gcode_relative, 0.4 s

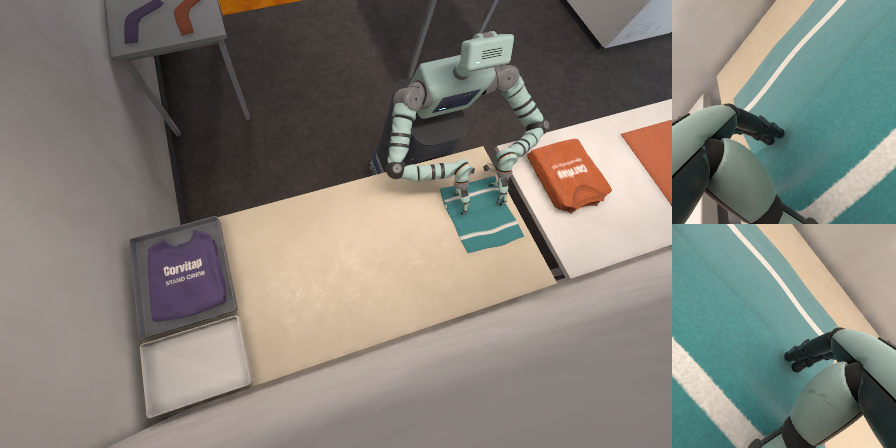R 530 -69 18, 3 0 -100, 100 4 3, 81, tips 13 -12 102, 18 90 104, 4 89 106. L 536 121 18, 2 0 -100, -100 3 -2, 81, tips 13 15 101, 18 -89 104, 4 -94 105. Base. Camera 941 -860 1430, -32 12 -94, 29 96 3

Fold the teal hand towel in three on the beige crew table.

T1 G91 G1 X-0.4 Y0.0 Z9.8
T1 M100 (thumb) 0.8 2.0 1.1
T1 M100 (index) 0.0 -2.8 0.6
T2 G91 G1 X-0.4 Y0.0 Z9.2
T2 M100 (thumb) 0.5 -3.8 2.1
T2 M100 (middle) 0.0 0.9 -0.2
